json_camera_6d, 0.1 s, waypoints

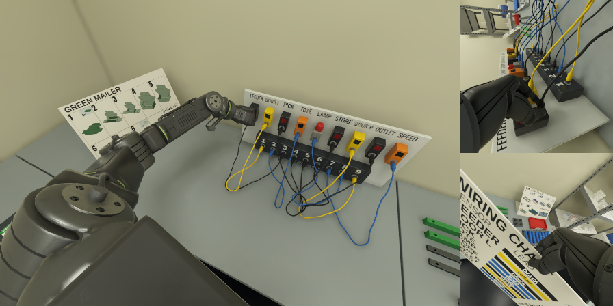R 719 335 -114, -18 69 70, 92 -14 37, 0, tips 13 33 104, 18 43 105, 5 43 104, -11 42 102, -23 42 91. L 75 -121 790, 32 -4 95, -90 -33 29, 2, tips 13 -29 103, 14 -48 105, 5 -38 52, -9 -36 47, -18 -35 43. Base. Head 37 49. Camera 1540, 0 -66 -75
{"right": {"position": [0.719, 0.335, -0.114], "rotation": [-0.355, -0.707, 0.612, 0.917, -0.137, 0.374], "gripper": 0.000, "thumb": [0.013, 0.033, 0.104], "index": [0.018, 0.043, 0.105], "middle": [0.005, 0.043, 0.104], "ring": [-0.011, 0.042, 0.102], "little": [-0.023, 0.042, 0.091]}, "left": {"position": [0.075, -0.121, 0.790], "rotation": [-0.299, 0.944, 0.141, -0.900, -0.328, 0.288], "gripper": 0.002, "thumb": [0.013, -0.029, 0.103], "index": [0.014, -0.048, 0.105], "middle": [0.005, -0.038, 0.052], "ring": [-0.009, -0.036, 0.047], "little": [-0.018, -0.035, 0.043]}, "base": [0.000, 0.000, 0.000], "head": [0.649, 0.850]}

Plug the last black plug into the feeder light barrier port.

{"right": {"position": [0.720, 0.331, -0.112], "rotation": [-0.355, -0.705, 0.613, 0.917, -0.136, 0.374], "gripper": 0.001, "thumb": [0.016, 0.064, 0.087], "index": [0.016, 0.020, 0.091], "middle": [0.004, 0.036, 0.100], "ring": [-0.010, 0.038, 0.100], "little": [-0.023, 0.042, 0.091]}, "left": {"position": [0.074, -0.117, 0.788], "rotation": [-0.296, 0.944, 0.143, -0.901, -0.326, 0.285], "gripper": 0.001, "thumb": [0.015, -0.058, 0.089], "index": [0.019, -0.020, 0.088], "middle": [0.005, -0.038, 0.052], "ring": [-0.009, -0.036, 0.047], "little": [-0.018, -0.034, 0.044]}, "base": [0.000, -0.001, 0.000], "head": [0.649, 0.850]}
